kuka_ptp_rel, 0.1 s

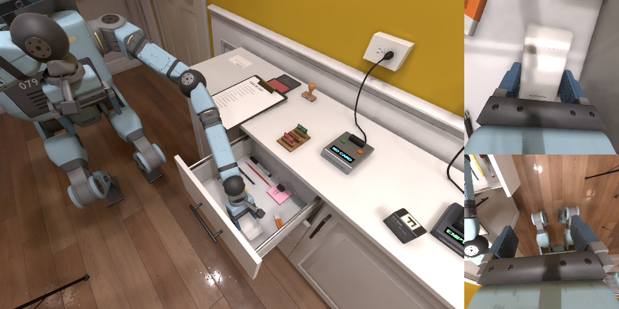R joints 102 4 -77 75 -81 107 -106, 586 65 485, 0 0 -100, 0 -100 0, 94. L joints 79 18 -121 37 104 -38 19, 862 315 18, 41 -2 -91, -4 -100 0, 67. Torso joints 107. Camera 1096 89 818, -50 37 -78, 61 79 -2

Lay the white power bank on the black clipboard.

R: PTP_REL {A1 0.05, A2 0.09, A3 0.05, A4 0.21, A5 0.03, A6 0.01, A7 0.14}
L: PTP_REL {A1 1.26, A2 0.85, A3 -0.24, A4 1.95, A5 -0.74, A6 -0.34, A7 1.19}
L: GRIP(57.4)
